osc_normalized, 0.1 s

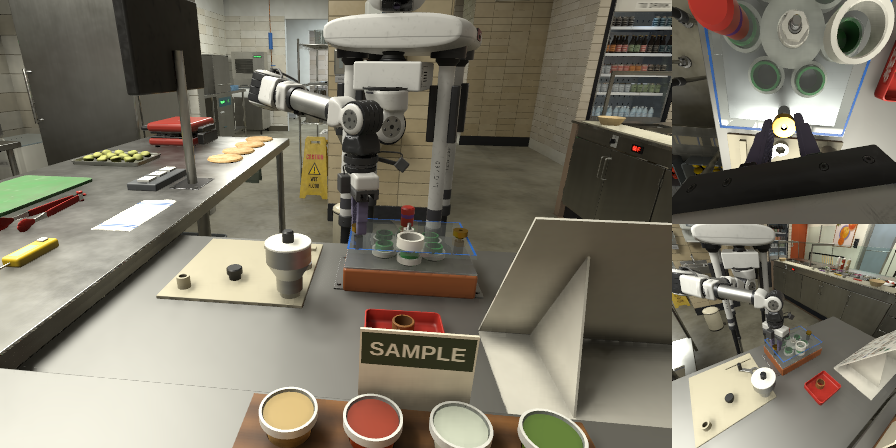R 673 78 104, 0 0 -100, 82 57 0, 28. Base. Camera 1449 338 418, -87 -35 -36, -38 93 1

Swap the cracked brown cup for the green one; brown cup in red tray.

[0.000, 0.001, 0.003, -0.001, 0.005, -0.217, 0.66, 0.000, 0.000, 0.000]
